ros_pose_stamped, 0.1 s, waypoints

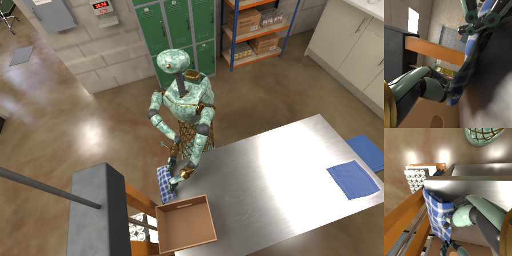R 493 99 65, 99 -2 -15, -15 15 -98, 0, tips 14 47 100, 18 59 105, 4 31 101. L 581 188 55, 63 4 -78, -63 62 -47, 0, tips 14 -33 105, 16 -46 104, 2 -42 107. Camera 722 527 1122, -44 -34 -83, -46 88 -11
right_pose: {position: {x: 0.4926, y: 0.0992, z: 0.0648}, orientation: {x: -0.489, y: 0.579, z: -0.431, w: 0.489}}
right_gripper: {position: 0.0000}
right_thumb: {thumb_x: 0.0144, thumb_y: 0.0470, thumb_z: 0.1004}
right_index: {index_x: 0.0178, index_y: 0.0586, index_z: 0.1047}
right_middle: {middle_x: 0.0042, middle_y: 0.0307, middle_z: 0.1009}
left_pose: {position: {x: 0.5812, y: 0.1885, z: 0.0547}, orientation: {x: -0.415, y: 0.847, z: -0.127, w: 0.307}}
left_gripper: {position: 0.0000}
left_thumb: {thumb_x: 0.0136, thumb_y: -0.0329, thumb_z: 0.1052}
left_index: {index_x: 0.0163, index_y: -0.0465, index_z: 0.1036}
left_middle: {middle_x: 0.0024, middle_y: -0.0417, middle_z: 0.1069}

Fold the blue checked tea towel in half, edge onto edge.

right_pose: {position: {x: 0.4629, y: 0.1295, z: 0.0612}, orientation: {x: -0.487, y: 0.617, z: -0.386, w: 0.482}}
right_thumb: {thumb_x: 0.0160, thumb_y: 0.0584, thumb_z: 0.0937}
right_index: {index_x: 0.0176, index_y: 0.0483, index_z: 0.1020}
right_middle: {middle_x: 0.0049, middle_y: 0.0294, middle_z: 0.0996}
left_pose: {position: {x: 0.5482, y: 0.2192, z: 0.0513}, orientation: {x: -0.410, y: 0.849, z: -0.129, w: 0.307}}
left_thumb: {thumb_x: 0.0157, thumb_y: -0.0603, thumb_z: 0.0919}
left_index: {index_x: 0.0165, index_y: -0.0354, index_z: 0.0987}
left_middle: {middle_x: 0.0047, middle_y: -0.0291, middle_z: 0.0997}
